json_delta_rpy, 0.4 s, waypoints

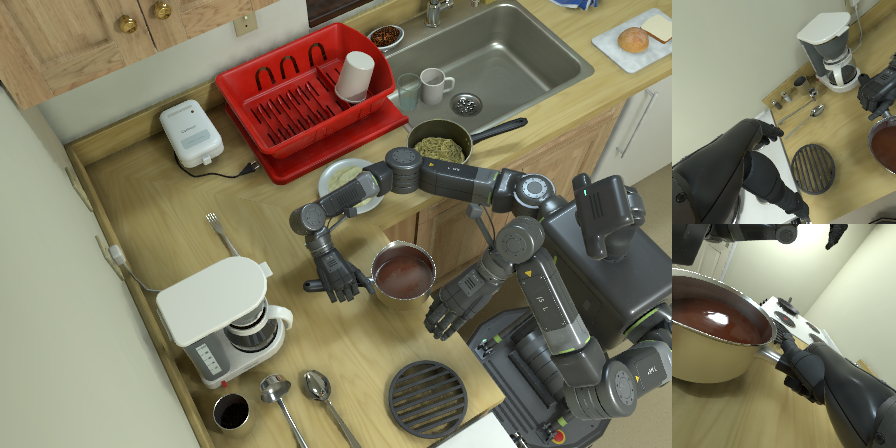R 537 -278 60, -5 34 -94, 7 94 34, 0, tips 54 100 78, 22 35 71, 5 37 71, -11 36 66, -28 39 63. L 435 -41 317, 0 0 -100, -100 0 0, 96, tips 15 12 123, 21 -106 124, 4 -106 125, -13 -107 122, -28 -104 102. Camera 840 324 1485, -22 -48 -85, -86 50 -6

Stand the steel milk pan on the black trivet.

{"right": {"position": {"x": -0.4, "y": 0.3, "z": 11.6}, "rotation": {"roll": 0.4, "pitch": 1.7, "yaw": 0.1}, "thumb": {"thumb_x": 0.0, "thumb_y": -0.1, "thumb_z": 0.0}, "index": {"index_x": 0.0, "index_y": 0.8, "index_z": -4.1}, "middle": {"middle_x": 0.0, "middle_y": 1.4, "middle_z": -5.6}, "ring": {"ring_x": 0.0, "ring_y": 1.2, "ring_z": -3.9}, "little": {"little_x": 0.0, "little_y": 0.3, "little_z": -0.8}}, "left": {"position": {"x": -0.6, "y": 0.1, "z": 8.5}}}
